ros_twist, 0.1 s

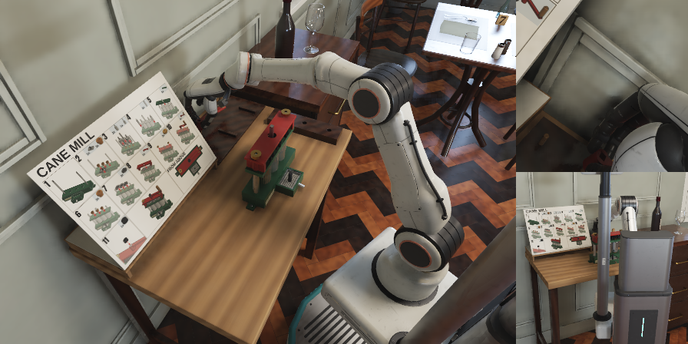R 817 147 57, 15 8 -98, 88 44 17, 11, tips 22 51 176, 34 82 177, 8 84 177, -14 60 80, -31 59 72. Camera -29 578 792, 53 -43 -73, -63 -78 0

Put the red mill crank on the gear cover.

twist: {linear: {x: -0.031, y: 0.000, z: 0.111}, angular: {x: -0.03, y: -0.02, z: 0.04}}
gripper: {position: 0.000}
thumb: {thumb_x: 0.000, thumb_y: 0.000, thumb_z: 0.000}
index: {index_x: 0.000, index_y: 0.000, index_z: 0.000}
middle: {middle_x: 0.000, middle_y: 0.000, middle_z: 0.000}
ring: {ring_x: 0.000, ring_y: 0.000, ring_z: 0.000}
little: {little_x: 0.000, little_y: 0.000, little_z: 0.000}
